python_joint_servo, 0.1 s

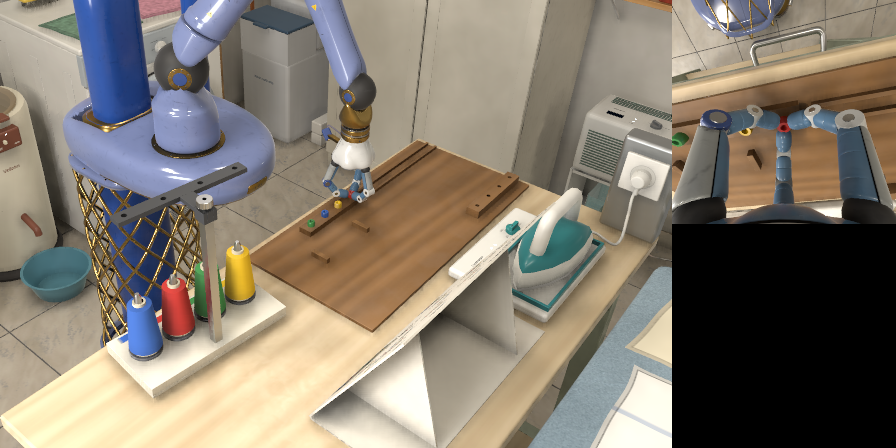R joints -43 31 -21 125 23 28 -43, 396 154 24, 0 0 -100, 68 73 0, 11, tips 0 -14 132, 12 6 132, -11 6 132. Torso joints 593. Base. Camera 1142 -930 916, -47 65 -59, 79 61 4
arm.servo_j([-0.751, 0.536, -0.367, 2.182, 0.400, 0.486, -0.750])
arm.gripper.move(0.011)
arm.move_thumb(0.000, -0.014, 0.132)
arm.move_index(0.012, 0.006, 0.132)
arm.move_middle(-0.011, 0.006, 0.132)
torso.move(0.593)
base.move(0.000, 0.000, 0.000)

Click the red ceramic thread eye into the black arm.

arm.servo_j([-0.779, 0.518, -0.400, 2.182, 0.401, 0.510, -0.750])
arm.gripper.move(0.000)
arm.move_thumb(0.000, -0.009, 0.130)
arm.move_index(0.005, 0.003, 0.127)
arm.move_middle(-0.005, 0.003, 0.128)
